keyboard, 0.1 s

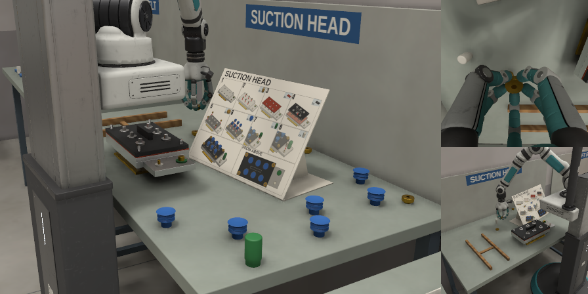R -81 402 1679, 1 100 1, -90 0 43, 23, tips 0 -20 146, 19 -6 146, 11 16 146, -11 16 146, -20 -7 146. Base. Camera 526, 0 31 95, 100 0 0

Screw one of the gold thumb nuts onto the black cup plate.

> a11 r3 s5 q10 x15 middle 1 -1 0
